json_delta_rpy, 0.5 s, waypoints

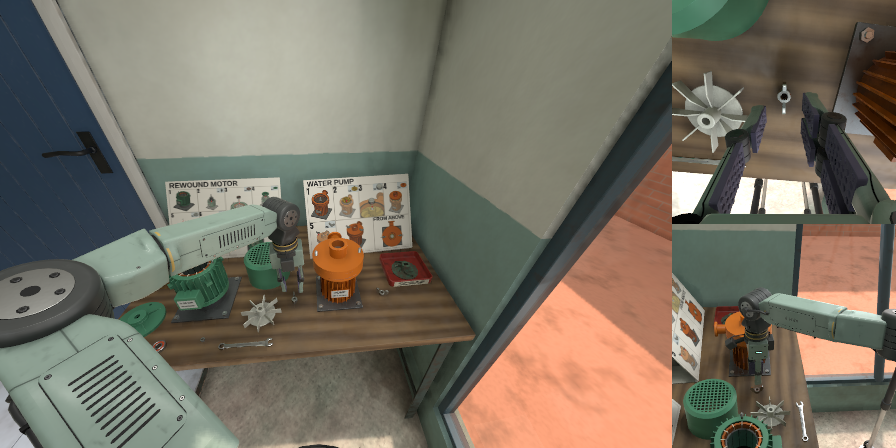R 713 31 79, 0 0 -100, 3 -100 0, 34. Base. Camera 243 -16 599, 82 -15 -56, -18 -98 0

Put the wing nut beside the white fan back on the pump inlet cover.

{"arm": {"position": {"x": 0.7, "y": -1.2, "z": -59.1}, "rotation": {"roll": 0.0, "pitch": 0.0, "yaw": -0.7}}, "base": {"forward": 0.0, "left": 0.1, "turn_left": 0.0}}
